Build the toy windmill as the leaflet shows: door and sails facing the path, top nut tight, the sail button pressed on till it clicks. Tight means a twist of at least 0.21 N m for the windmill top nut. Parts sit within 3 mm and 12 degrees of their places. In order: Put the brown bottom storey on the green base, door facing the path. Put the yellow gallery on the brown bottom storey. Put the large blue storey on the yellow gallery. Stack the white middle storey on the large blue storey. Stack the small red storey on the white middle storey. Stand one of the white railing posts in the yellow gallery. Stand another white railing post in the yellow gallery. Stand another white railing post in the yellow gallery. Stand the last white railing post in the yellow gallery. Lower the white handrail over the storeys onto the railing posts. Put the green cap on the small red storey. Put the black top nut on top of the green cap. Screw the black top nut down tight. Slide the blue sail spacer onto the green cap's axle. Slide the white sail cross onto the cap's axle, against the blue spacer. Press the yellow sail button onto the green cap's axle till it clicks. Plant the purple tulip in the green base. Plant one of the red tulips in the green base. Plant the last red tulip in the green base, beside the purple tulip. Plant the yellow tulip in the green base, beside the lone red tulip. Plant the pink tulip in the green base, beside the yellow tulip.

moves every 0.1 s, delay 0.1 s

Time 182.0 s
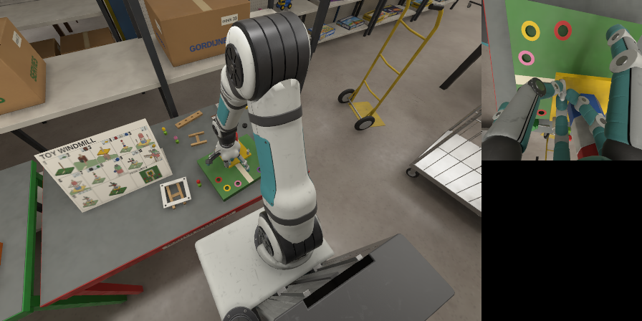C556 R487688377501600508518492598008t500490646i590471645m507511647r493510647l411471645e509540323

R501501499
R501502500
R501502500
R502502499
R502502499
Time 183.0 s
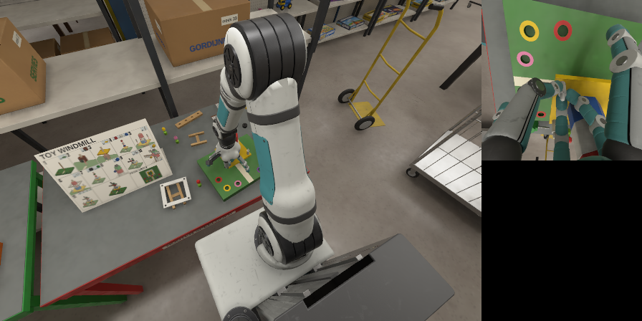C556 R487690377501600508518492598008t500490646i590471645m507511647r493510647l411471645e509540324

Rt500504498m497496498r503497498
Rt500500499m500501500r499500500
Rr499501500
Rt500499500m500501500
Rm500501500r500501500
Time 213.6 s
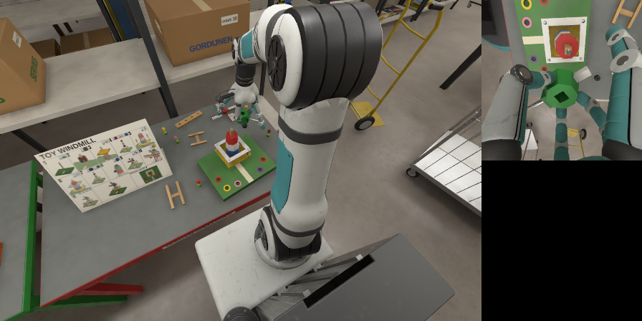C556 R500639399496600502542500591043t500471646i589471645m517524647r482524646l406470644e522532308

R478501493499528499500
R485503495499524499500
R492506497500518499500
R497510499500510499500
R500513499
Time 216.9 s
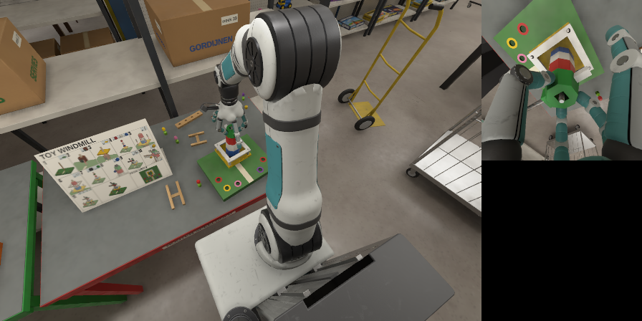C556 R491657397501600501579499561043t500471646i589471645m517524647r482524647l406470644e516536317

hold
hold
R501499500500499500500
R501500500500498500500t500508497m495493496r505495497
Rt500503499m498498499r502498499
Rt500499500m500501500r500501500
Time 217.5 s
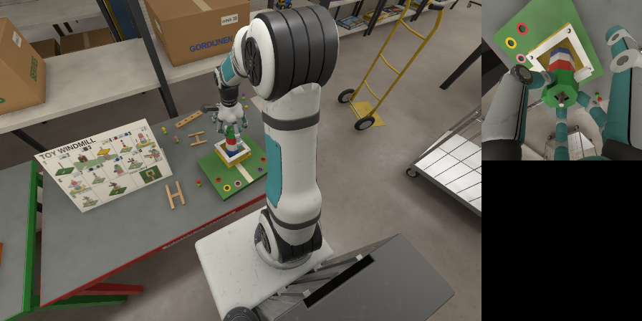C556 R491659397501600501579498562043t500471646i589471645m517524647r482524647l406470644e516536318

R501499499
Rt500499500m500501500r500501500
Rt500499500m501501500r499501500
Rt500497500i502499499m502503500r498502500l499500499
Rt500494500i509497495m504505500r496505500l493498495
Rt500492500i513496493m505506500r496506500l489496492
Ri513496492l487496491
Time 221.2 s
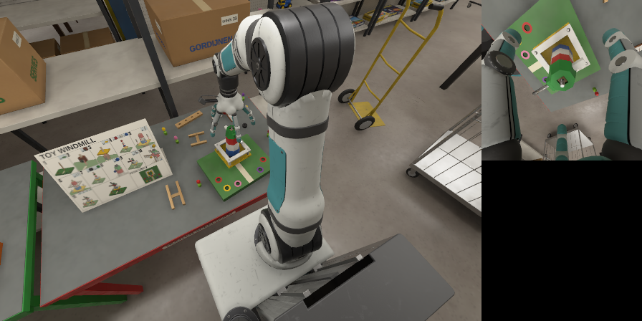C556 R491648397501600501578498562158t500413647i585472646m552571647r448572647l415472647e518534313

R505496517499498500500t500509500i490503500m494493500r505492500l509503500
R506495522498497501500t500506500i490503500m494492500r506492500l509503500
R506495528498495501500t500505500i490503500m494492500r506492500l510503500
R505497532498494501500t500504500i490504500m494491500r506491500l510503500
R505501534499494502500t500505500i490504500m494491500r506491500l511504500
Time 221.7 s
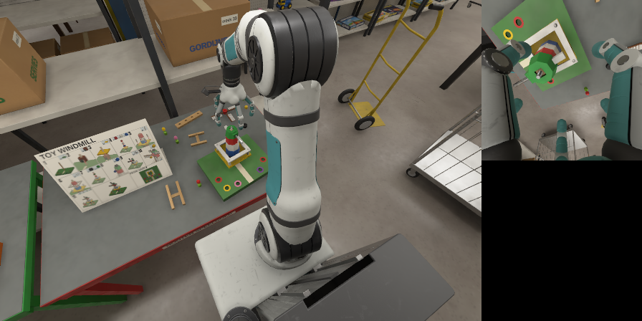C556 R493646409501600498574501567130t500427647i569477647m543559647r457559647l431477647e517537321

R506506535499493502500t500506500i489504500m494491500r507491500l511504500
R507513533499491501500t500507500i489503500m493491500r507491500l511504500
R507519531500490501500t500508500i489503500m493491500r507491500l511503500
R507522528501488501500t500508500i489503500m493491500r507491500l511503500
R507524525501487501500t500508500i489504500m493491500r507491500l511503500
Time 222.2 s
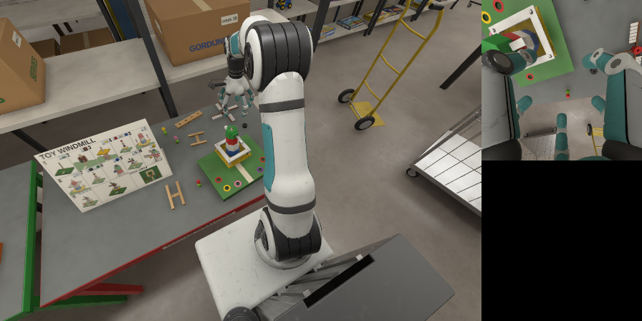C556 R496653427499600495562505578101t500437647i553483647m533546647r468545647l447483647e516547337

R508526523501487501500t500508500i489504500m493490500r507490500l511504500
R507528521501486501500t500509500i489504500m493490500r507490500l511504500
R506529520501485501500t500510500i489504500m493490500r507490500l511504500
R506530520502485500500t500510500i489503500m493491500r506491500l511504500
R507530519502485500500t500511500i494502500m496494500r503495500l505502500
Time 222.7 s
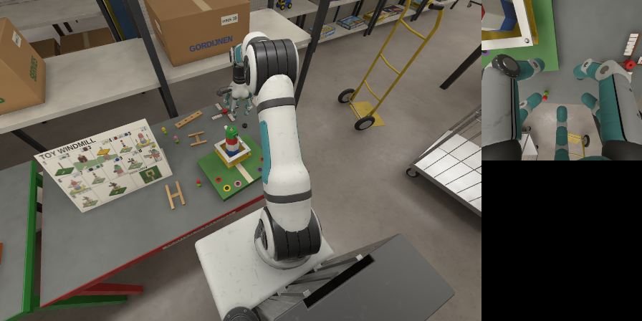C556 R499668439498600495539505592068t500451647i536488647m522531647r478531647l463488647e516560350

R508530518501485500500t500511500i495501500m497495500r503495500l506502500
R508530518502485500500t500511500i496501500m498496500
R508529518502484500500t500506500r502497500l504501500
R508528517502483500500t500506500
R507527516502483500500t500504498i496502498m497496498r503496498l505501498
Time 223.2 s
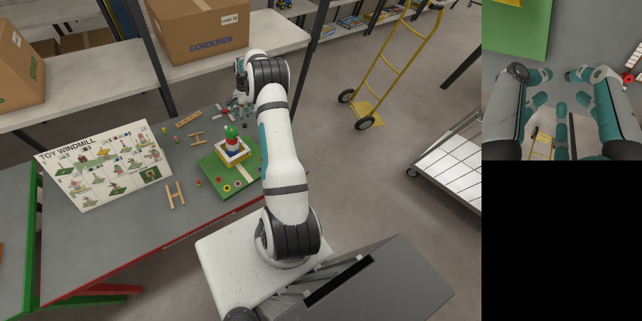C556 R503685450499600497510503599047t500466647i529490647m518524647r482525647l471491647e516575360

R506524516502484500500t500507497i491503496m494493496r506493496l509503496
R506520515502484500500t500501500i501500500m500501500r500501500l499500500
R505513513502483500500
R503506511501484500500
R502499508501486500500i502499501
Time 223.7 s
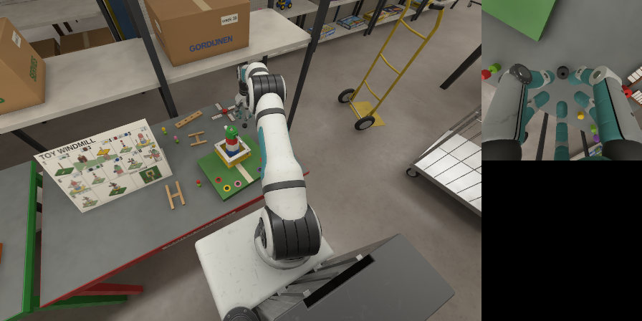C556 R506696458500600500478500598042t500470646i527491646m517523646r483523646l473491646e517590366

R502497505501489500500
R502503501501494500500
R501512499
R501512499
R500508500
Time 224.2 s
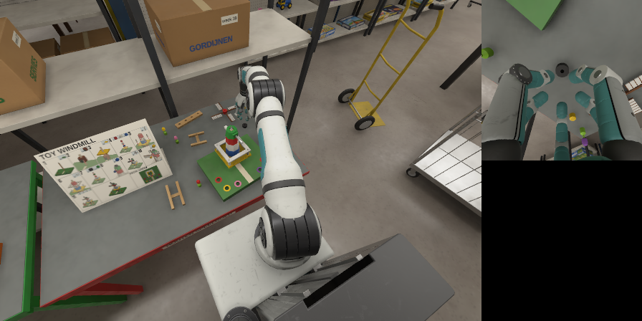C556 R507699460500600500465500594044t500470647i529491646m517524646r483524647l472491646e518594367

R500503499500500500500
hold
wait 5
R500498499
hold
hold
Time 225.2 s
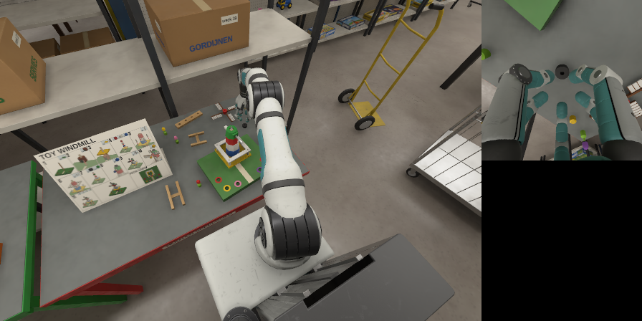C556 R507701460500600500465500594044t500470647i529491646m517524646r483524647l472491646e518596368

hold
R500508499
R500518499
R500525499
R500526499
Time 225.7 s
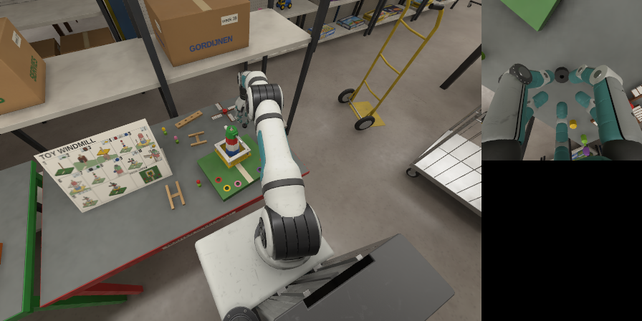C556 R507706461500600500465500594044t500470647i529491646m517524646r483524647l472491646e517599369

R500522499
R500517499
R500512499
R500509498
R500504499
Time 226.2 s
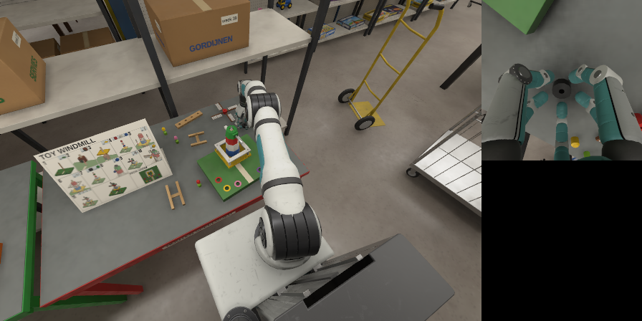C556 R506717460500600500465500594044t500470647i529491646m517524646r483524647l472491646e517607370

hold
R501499499
Rt500502500i499501500m499499500r501499500l501500500
Rt500505500i496502500m497496500r503496500l505501500
Rt500505500
Rt500505500i495501500m497496500r503496500l505502500
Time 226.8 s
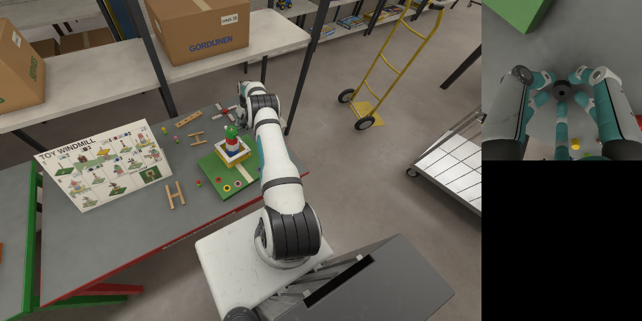C556 R507717461500600500465500594039t500473647i527492647m516522646r484522647l474491647e517608370

Rt500505500i495501500m497496500r503496500l505502500
Rt500505500i495501500m497496500r503496500l505502500
Rt500505500i495502500m497496500r503496500l505502500
Rt500505500i495502500m497496500r503495500l505502500
Rt500501499i499501499m499499499r501498499l502501499
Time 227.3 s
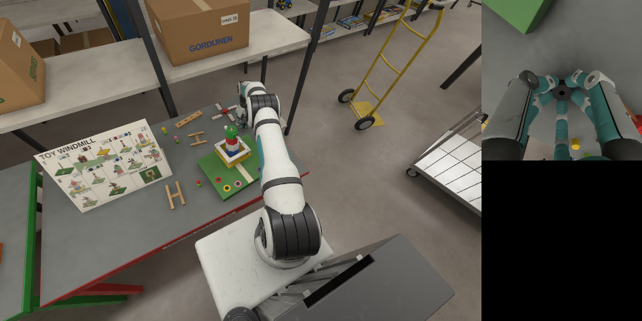C556 R507717461500600500465500594026t500480647i521493647m513518647r488517647l480493647e517608370

Rt500504497i494502496m496495496r503495496l506502496
Rt500507496i490503494m493491494r506491494l511503494
R500499499t500509496i488503494m492489493r508490493l513504493
Rm493490494
R500498499
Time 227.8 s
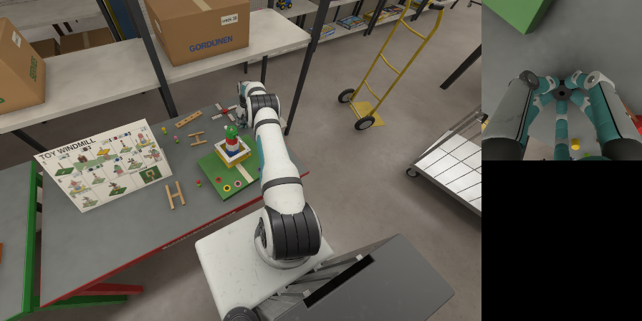C556 R507717461500600500465500594023t500481646i520494646m512516646r489516646l481494646e517608370

R500493499
R501486500r507491495
R501476500
R501468498500497500500
R499463493500487500500
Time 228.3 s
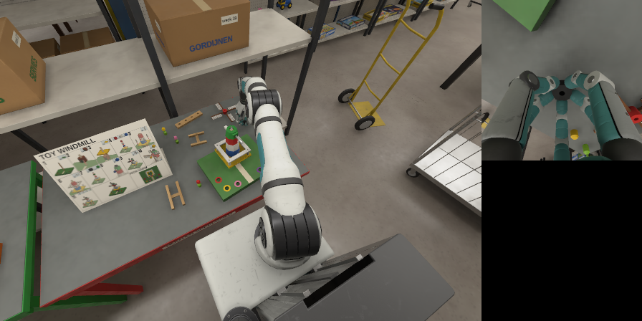C556 R507710461500600500465500594023t500481646i520494646m512516646r489516646l481494646e517604369

R498461488499477500500
R496460483499473500500
R494462480498472500500
R493463478498472500500
R493465477498471500500
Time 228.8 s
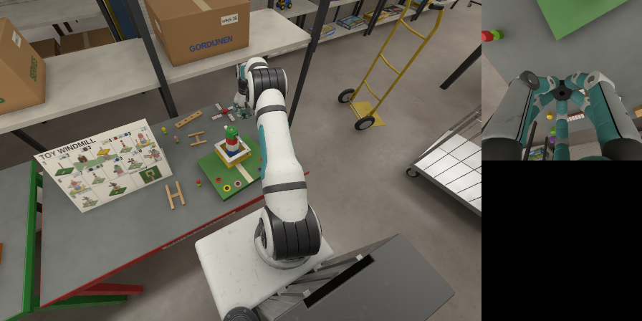C556 R504690453500600499428501569023t500481646i520494646m512516646r489516646l481494646e517583364

R493465475498471500500
R494466474498472501500
R493466473499472501500t500508496m492491495
R492467472499472501500
R492468471499472501500
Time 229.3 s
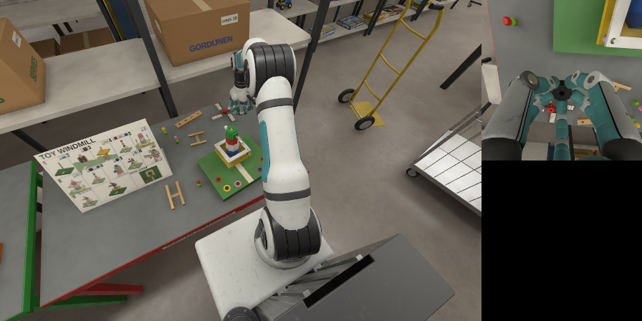C556 R500671439500600497402501522023t500481646i519494646m512516646r489516646l481494646e516564353

R493469471499472501500
R494468472499471501500
R494469473499471501500
R494470472500472501500
R494472471500472501500i489502495m491491494
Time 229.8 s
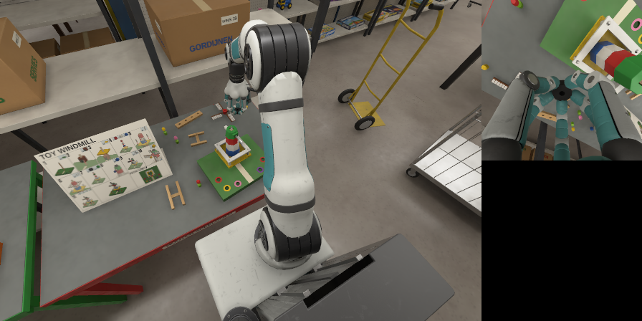C556 R496655425500600497405499468023t500481646i519494646m512516646r489516646l481494646e516549338

R494474470500472500500
R494476470500472500500
R494480469500471501500
R494485469500471501500
R495491470500472500500
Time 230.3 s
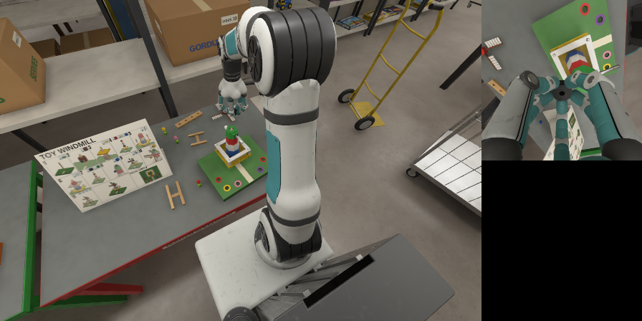C556 R492642408500600498436499423023t500481646i519494646m512516646r489516646l481494646e517538322

R496496472500473500500
R497501479500477500500
R498504486500483500500
R499510493500490501500
R501513497
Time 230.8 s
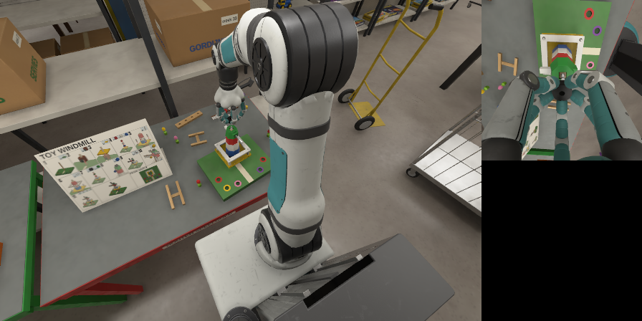C556 R490642397501600499472500404023t500481646i519494646m512516646r489516646l481494646e518533312

R502509499
hold
hold
hold
hold
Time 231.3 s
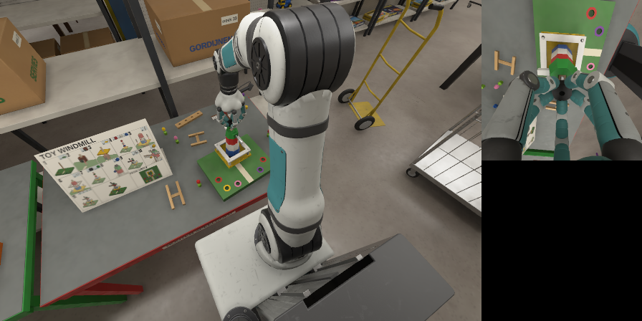C556 R490646397500600499474499404023t500481646i519494646m512516646r489516646l481494646e518534313

hold
hold
R502500500
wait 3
R501504498
R501508498
hold
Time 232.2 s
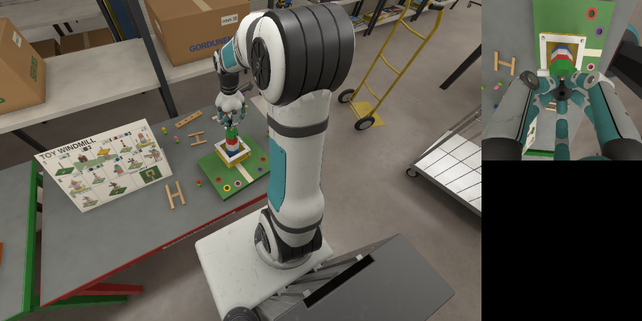C556 R490647397500600499474499404023t500481646i519494646m512516646r489516646l481494646e518534313

R501501499
hold
hold
hold
R501500500
hold
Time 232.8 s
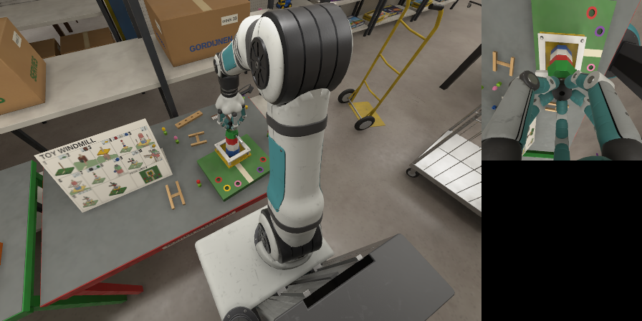C556 R490648397500600499474499404023t500481646i519494646m512516646r489516646l481494646e517534314

R501501500
R501501500
R501502499
R501502499
R501502499
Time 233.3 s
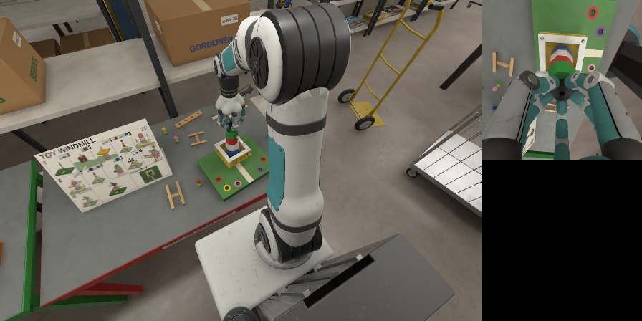C556 R490649397500600499474499404023t500481646i519494646m512516646r489516646l481494646e517534314

R501501500i489501495m490491493r507491494
R501501500
R501501499
R500502499
R500502499
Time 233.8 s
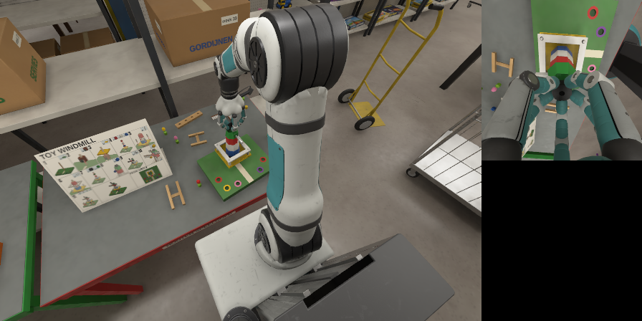C556 R490651397500600499474499404023t500481646i519493646m512516646r489516646l481494646e517534315

R500502500
R501502500
R501499499
hold
hold
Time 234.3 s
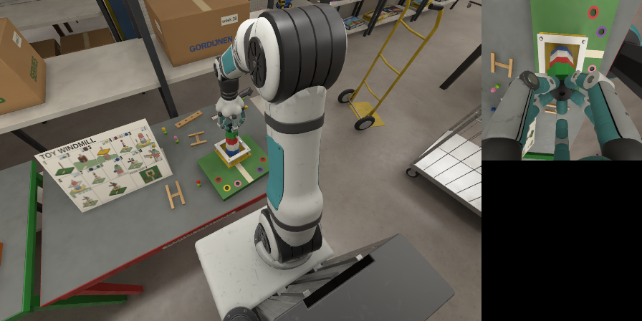C556 R490652397500600499474499404023t500481646i519493646m512516646r489516646l481494646e517535315

hold
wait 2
R500500500501522500500
R500500499501545500500
R501500499501552501500
R501500499500553501500
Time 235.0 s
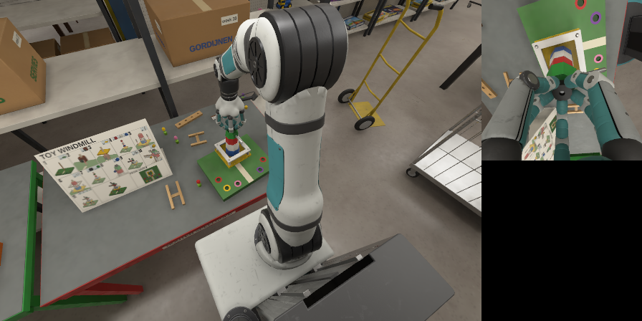C556 R490652397500600500436500423023t500481646i519493646m512516646r489516646l481494646e517535315

R500500499500553500500
R500500499500553500500
R501500499500553500500
R501500499500553500500
R501500499500552500500
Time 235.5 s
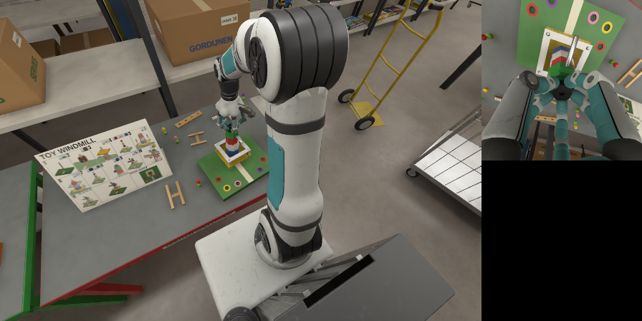C556 R490652397500600500401500512023t500481646i519493646m512516646r489516646l481494646e517534315

R501500499500552501500
R500500499500553501500
R500500499500553500500
R500500500500553500500
R500500499500553500500
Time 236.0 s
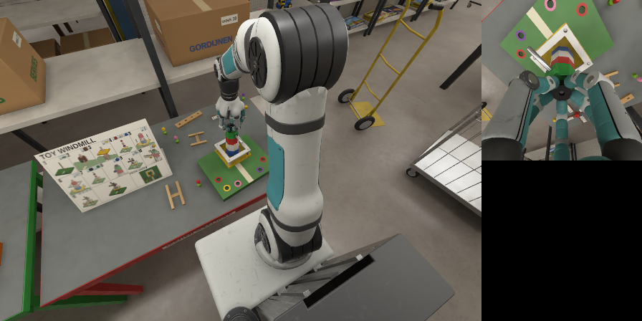C556 R490652397501600500456500590023t500481646i519493646m512516646r489516646l481494646e517535315

R500500499500552501500
R500500499501552501500
R500499499501553500500
R500499500500553500500
R500499500500553500500
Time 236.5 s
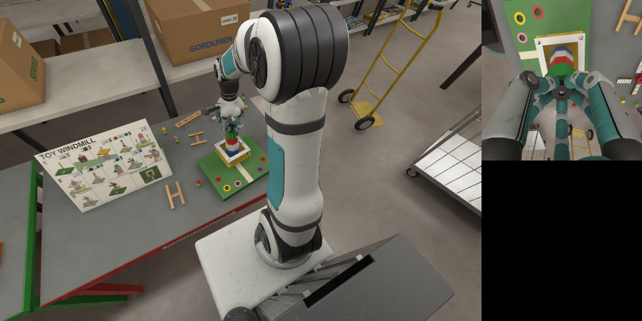C556 R490652397500600500551500586023t500481646i519493646m512516646r489516646l481494646e517534315

R501499500500553500500
R501500500501552501500t500509495i490503495m490492494
R501500500501552501500
R501500500500553500500
R501500500500553500500
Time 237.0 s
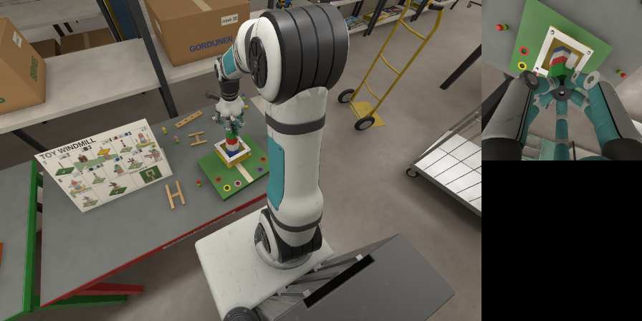C556 R490652397500600500600500504023t500481646i519494646m511517646r489516646l481494646e517534315

R501499499500553500500
R501499499500553500500
R501500500500552500500
R501499499501536500500
R501499499501515500500
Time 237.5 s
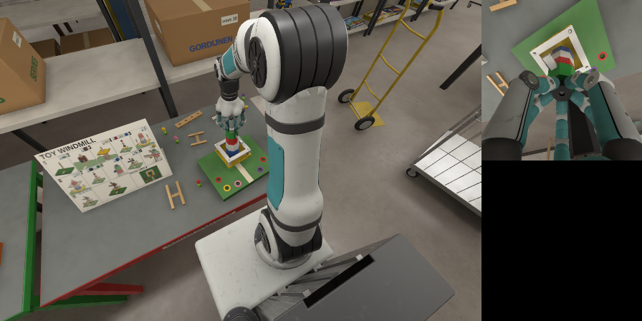C556 R490652397500600500560500420023t500481646i519494646m511517646r488516646l481494646e517535315

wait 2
R501499499500500500500t500505498i493501497m494494496r505494497l508503496
Rt500501499i498500499m499499499r501498499l502501499
Rt500499500i501500500m500501500r500501500l499500500
Rr500501500
Rm500501500r500501500l499500500
Rt500499500i501500500r499501500
Rt500496500i503499500m502503500r498503500l497499500
Rt500493500i506498500m503504500r497504500l495498500
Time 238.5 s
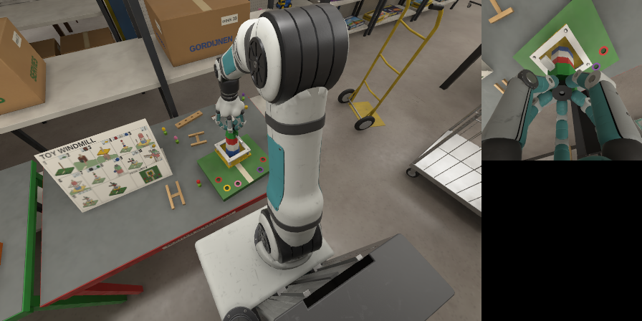C556 R490652397500600500555500416028t500479646i521494646m513519647r487518647l479493647e517534315

Rt500495500i504498500
Rr498502500
R501500500500494500500
R501500500500475500500
R501500499499457500500
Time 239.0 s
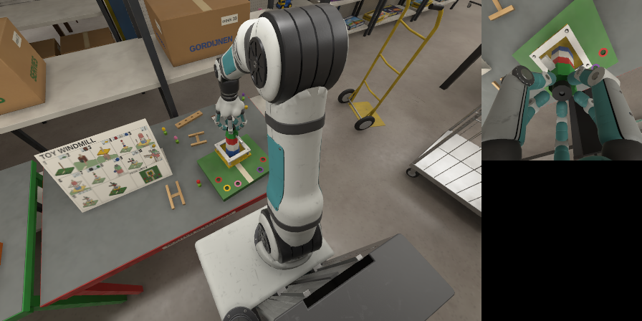C556 R490652397500600500562500421038t500473646i526492646m516522647r484522647l474492647e517534315

R501499499499450501500
R502499499500449501500
R502499499500449500500
R501499499500449500500
R501499500500449501500
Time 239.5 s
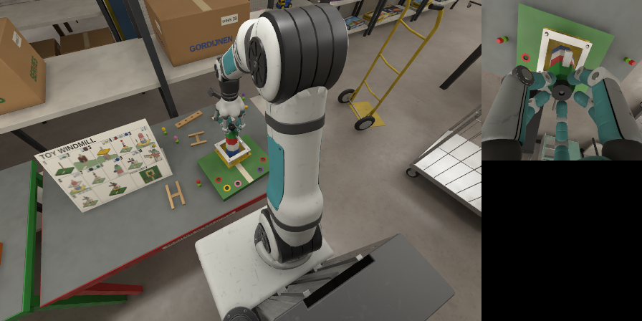C556 R491652396500600499600500504038t500473646i526492646m516522647r484522647l474492647e517535315

R501499500500449501500
R501499500500449500500
R501499499500449500500
R501499499500450500500
R501499500500450500500
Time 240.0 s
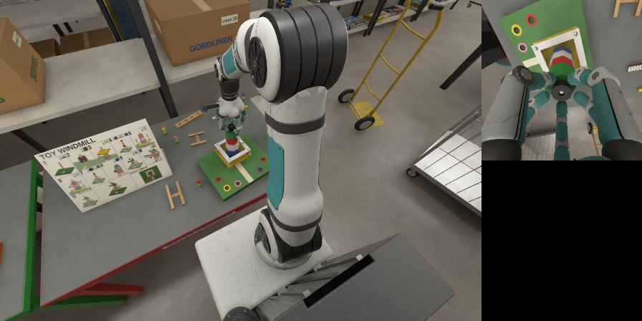C556 R491652397500600499554500584038t500473646i526492646m516522647r484522647l474492647e517535315

R501499500500449500500
R501500499500448501500
R500500499500448501500
R500499499500448500500
R501499499500448500500
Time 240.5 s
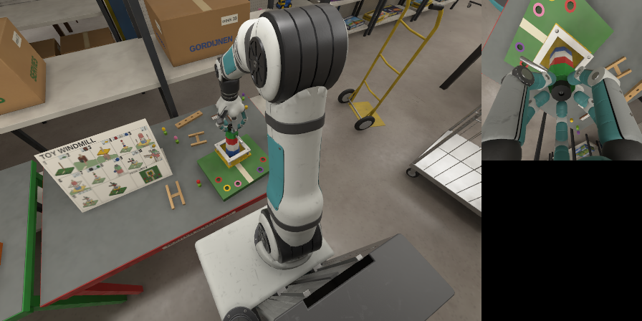C556 R490652397500600500461500592038t500473646i526492646m516522647r484522647l474492647e517535315

R501499499500449500500
R501499499500449500500
R501499499500449500500
R501499499500449501500
R501499499500448501500
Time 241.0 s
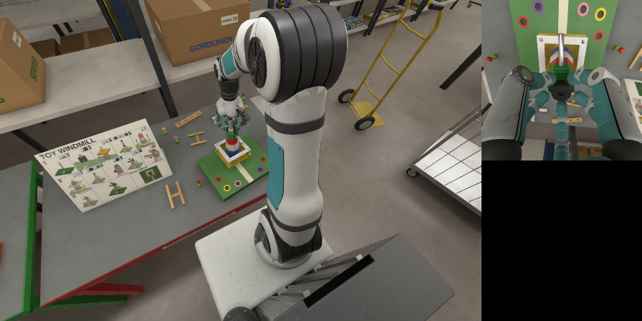C556 R490652397500600500402500520038t500473646i526492646m516522647r484522647l474492647e517535315

R501499499501447500500
R501499499501448500500
R501499499500449500500
R501499500500449500500
R501500500500449500500
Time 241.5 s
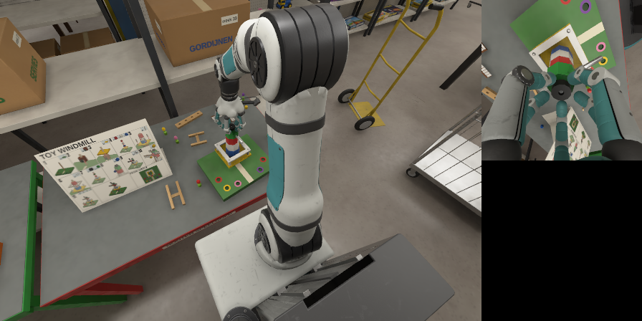C556 R490652397500600500429500429038t500473646i526492646m516522647r484522647l474492647e517534315

R501500499500449500500
R501499499500449500500
R501499499500461500500t500503500i497501500m498497500r502497500l504501500
R501499499500482501500t500504500i496501500m497496500r503496500l505502500
Rt500504500i496501500m497496500r503496500l505502500
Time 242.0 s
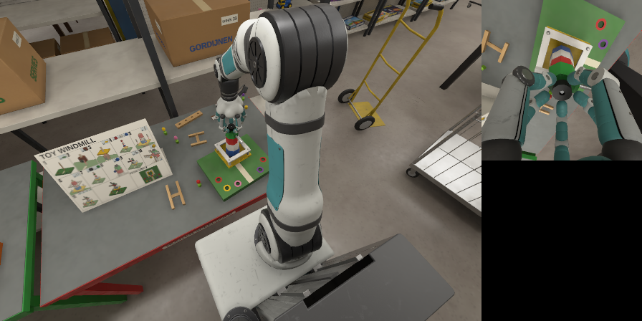C556 R490652397500600500504500400035t500475646i525492647m515521647r485521647l475492647e517535315

R502499500500500500500t500504500i495502500m497495500r503496500l505502500
Rt500504500i495502500m497495500r503496500l505502500
Rt500504500i495502500m497495500r503496500l506502500
R501499499500512500500t500501500i498501499m499498499r502498499l503501499
R501500499500533500500t500504498i493502496m496494496r505494496l507502496
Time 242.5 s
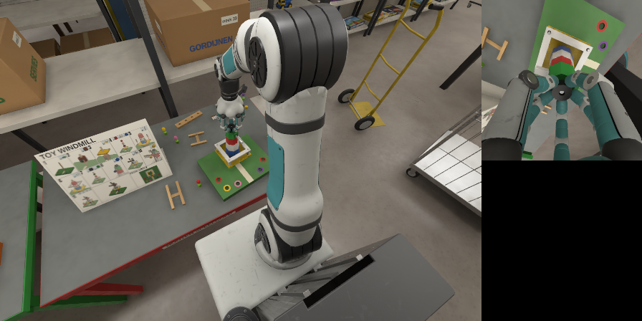C556 R490652397500600499503499400026t500479647i520493648m512517648r488517648l481494648e517535315

R501500499500548500500t500507496i489504493m493491493r507490493l512503493
R501500499500552500500t500508496i487505493m491490493r507489493l513503493
R501499500500551500500
R501499500500551500500i488506494m492491494l512502493
R501499500500551500500t500507496
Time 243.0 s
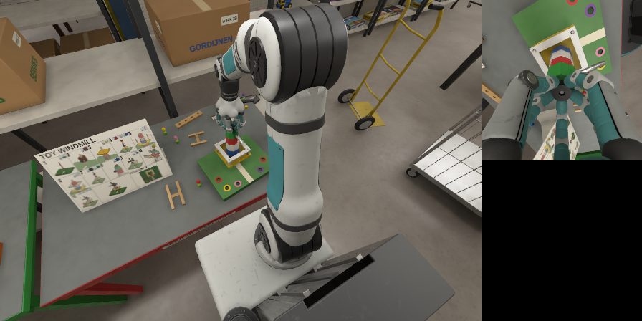C556 R490652397500600500425499434024t500480646i519492646m512515646r489516646l481495647e517535315

R501499499500551500500
R501499499500551500500
R501499499500551500500
R501499499500551500500
R501499499500551500500
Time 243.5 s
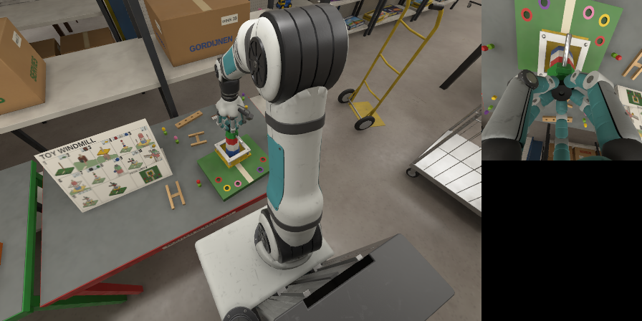C556 R490652397500600500403500525024t500480646i519493646m512515646r488516646l481494646e517535315

R501499499500551500500i489507494l513501494
R501499499500551500500
R501499499500551500500
R501499499500550500500
R500499499500550500500
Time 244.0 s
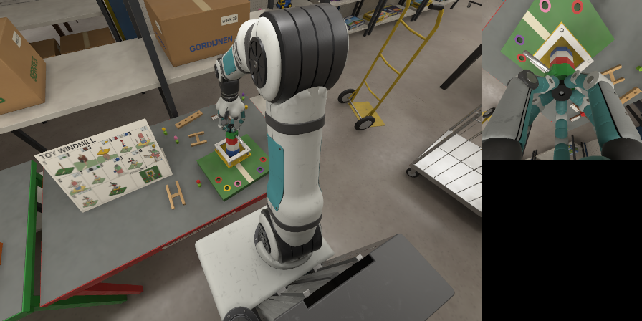C556 R491652397500600500465500594024t500480646i519493646m511516646r488516646l481494647e517535315

R500499499500551500500
R501499499500551500500
R501499499500551500500
R500499499500551500500
R500498499500551501500
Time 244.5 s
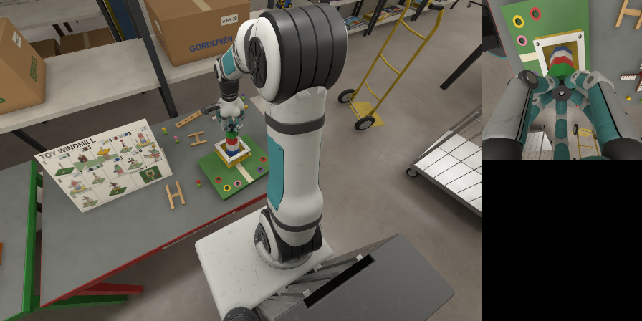C556 R491652397501600500557500582024t500480646i519493646m511516646r488516647l481494647e517535315

R500498499500551501500
R500498499500551500500
R500498499500551500500
R500498499500551500500
R500498500500551500500
